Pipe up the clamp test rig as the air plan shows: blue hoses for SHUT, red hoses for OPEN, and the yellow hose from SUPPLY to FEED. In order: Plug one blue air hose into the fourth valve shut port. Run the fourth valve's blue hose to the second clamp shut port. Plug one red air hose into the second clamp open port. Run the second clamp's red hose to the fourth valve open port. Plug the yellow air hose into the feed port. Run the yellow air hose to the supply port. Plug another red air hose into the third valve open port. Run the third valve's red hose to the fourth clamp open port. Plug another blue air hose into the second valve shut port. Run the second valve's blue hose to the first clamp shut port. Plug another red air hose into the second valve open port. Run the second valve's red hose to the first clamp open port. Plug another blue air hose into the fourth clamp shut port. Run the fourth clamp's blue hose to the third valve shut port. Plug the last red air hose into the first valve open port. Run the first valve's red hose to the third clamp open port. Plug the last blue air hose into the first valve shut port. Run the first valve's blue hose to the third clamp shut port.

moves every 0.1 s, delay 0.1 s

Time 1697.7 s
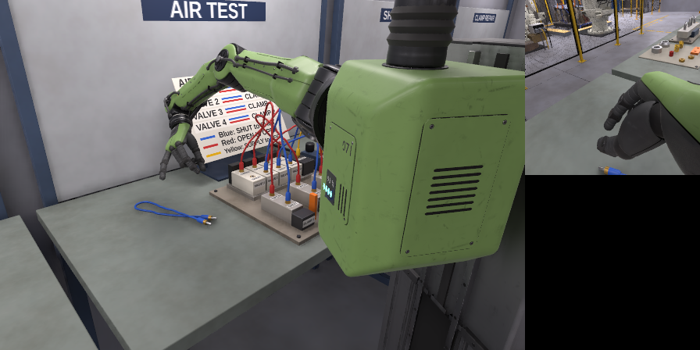C523 R458589471554578468459492409000t519537625i521563625m506533591r482644597e487524468

R499507499502502500500
R499509499502503500500
R498510499503503501500
R498512499503504501500
R498513498503504501500
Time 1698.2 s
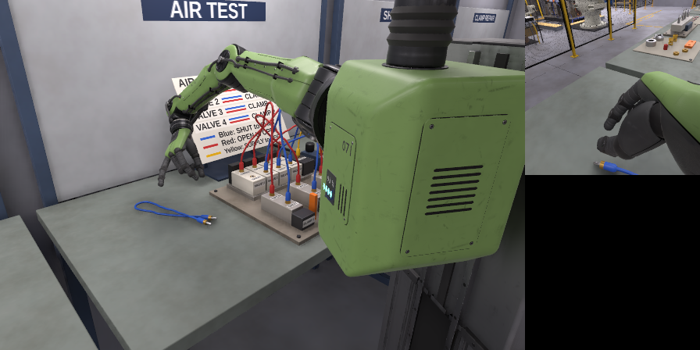C523 R457594471552580469455495411000t519537625i521563625m506533591r482644597e487525468

R498512498503504502500
R497512499503504502500
R498513499503504501500
R498513499503504501500
R497513499503504501500
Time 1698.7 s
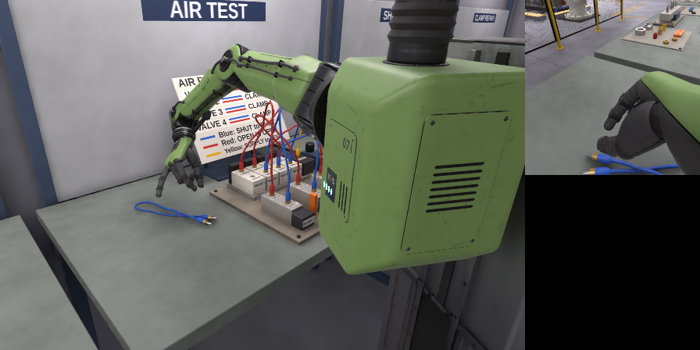C523 R456601470548583470448499415000t519537625i521563625m506533591r482644597e489525469

R497513499503504501500
R497512498503504501500
R497512498503504501500
R497513499503504501500
R497513499504504501500
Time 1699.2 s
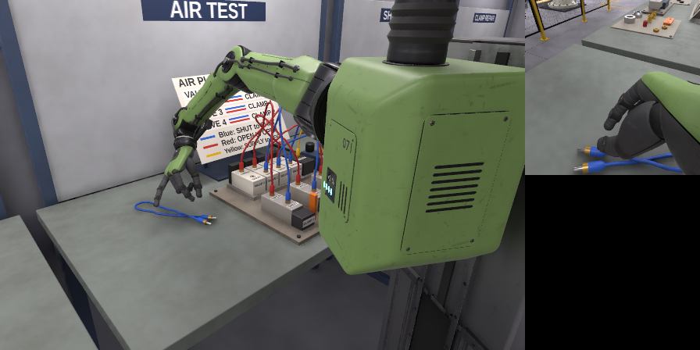C523 R455608469544585471441503419000t519537625i521563625m506533591r482644597e491526470

R497513498504504501500
R498513498503504501500
R498512499503504501500
R498511499503503501500
R498509499503503501500
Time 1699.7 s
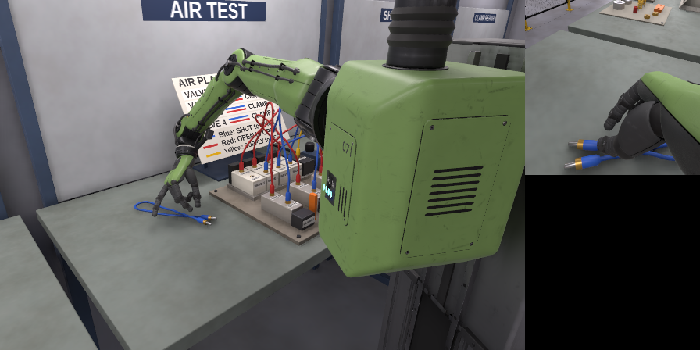C523 R453615469541587474435507424000t519537625i521563625m506533591r482644597e492527470

R499508498503503501500
R499507498503502501500
R499506499502502501500
R499505500501502501500
R499504500501501501500
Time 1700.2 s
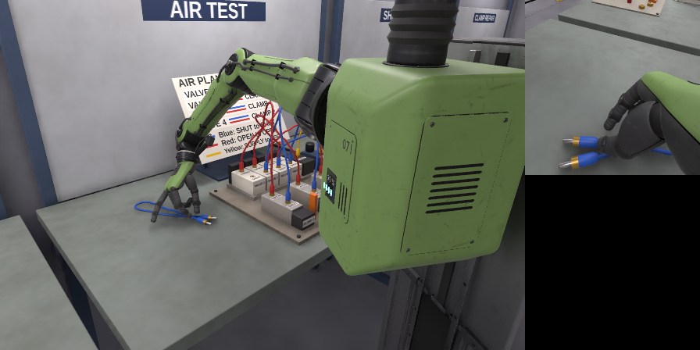C523 R453620468538589476432509427000t519537625i521563625m506533591r482644597e492527471

hold
hold
hold
hold
R500501500
